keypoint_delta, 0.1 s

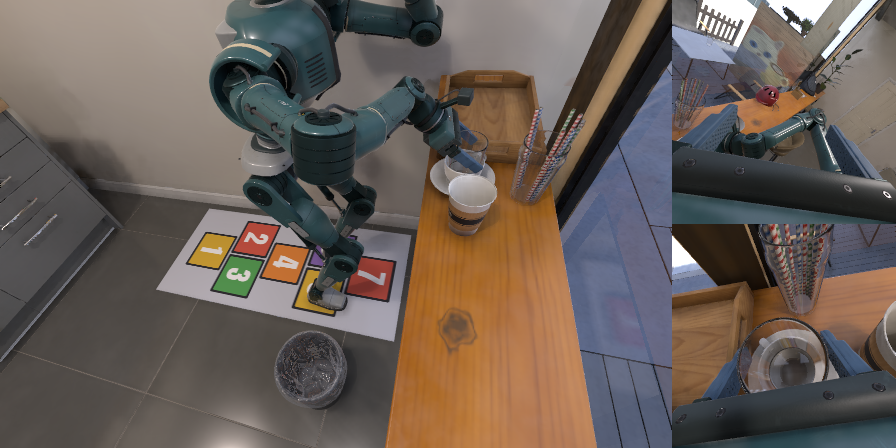R 245 504 593, 73 68 -11, -15 1 -99, 88. L 99 160 756, 18 13 -97, -89 -41 -22, 110. Camera 597, -10 77 63, 99 13 0

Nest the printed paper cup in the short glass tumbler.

R498494500501501508499501494
